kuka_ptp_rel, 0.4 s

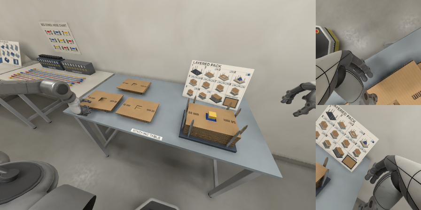R joints 57 102 -51 128 70 -58 59, 581 -433 264, 8 1 -100, 99 -8 8, 56, tips 13 15 134, 26 87 135, 7 87 135, -11 43 71. L joints 53 106 -80 96 -75 44 2, 525 596 88, 82 3 -57, 57 2 82, 37, tips 14 -24 134, 26 -77 135, 6 -77 135, -11 -44 71. Torso joints 699. Base. Head 14 41. Camera 135 22 556, 73 19 -66, 25 -97 0

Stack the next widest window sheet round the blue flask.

R: PTP_REL {A1 0.06, A2 0.18, A3 0.07, A4 0.09, A5 0.17, A6 0.01, A7 -0.03}
R: GRIP(56.3)
L: PTP_REL {A1 4.60, A2 -5.34, A3 -7.56, A4 -4.71, A5 -0.11, A6 -2.81, A7 -0.51}
L: GRIP(24.4)
L: SET_thumb({thumb_x 1.5, thumb_y -5.2, thumb_z 0.0})
L: SET_index({index_x 0.3, index_y 7.9, index_z 0.3})
L: SET_middle({middle_x 0.0, middle_y 7.2, middle_z 0.0})
SET_torso({t1 -0.8})
